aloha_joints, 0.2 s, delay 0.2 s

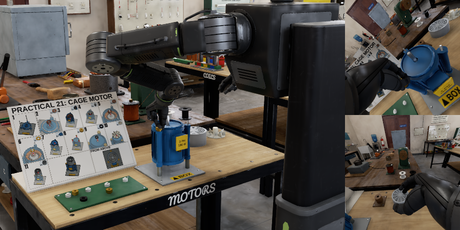R joints 41 70 -64 114 32 -28 102, 525 -225 1022, 23 67 -71, 95 -32 0, 35, tips 13 15 104, 20 63 105, 5 63 105, -8 34 56, -18 33 50. L joints 80 46 -114 122 25 -66 96, 452 128 951, 0 0 -100, -100 7 0, 0, tips 20 -38 103, 22 -41 105, 5 -27 95, -9 -36 47, -18 -35 42. Torso joints 841. Base. Camera -796 942 1412, 79 -55 -27, -57 -82 -1
[1.392, 0.794, -1.998, 2.135, 0.436, -1.155, 1.673, 0.00, 0.020, -0.038, 0.103, 0.022, -0.041, 0.105, 0.005, -0.027, 0.095, -0.009, -0.036, 0.047, -0.018, -0.035, 0.042, 0.718, 1.224, -1.122, 1.997, 0.555, -0.485, 1.776, 0.43, 0.013, 0.015, 0.104, 0.020, 0.063, 0.105, 0.005, 0.063, 0.105, -0.008, 0.034, 0.056, -0.018, 0.033, 0.050, 0.841, 0.000, 0.000, 0.000]

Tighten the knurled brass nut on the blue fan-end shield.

[1.432, 0.821, -2.040, 2.122, 0.442, -1.032, 1.574, 0.00, 0.017, -0.057, 0.094, 0.016, -0.029, 0.100, 0.004, -0.032, 0.100, -0.009, -0.036, 0.047, -0.018, -0.035, 0.043, 0.723, 1.220, -1.123, 1.996, 0.560, -0.491, 1.773, 0.43, 0.012, 0.016, 0.104, 0.020, 0.063, 0.105, 0.005, 0.062, 0.105, -0.008, 0.034, 0.056, -0.017, 0.033, 0.050, 0.840, 0.000, 0.000, 0.000]
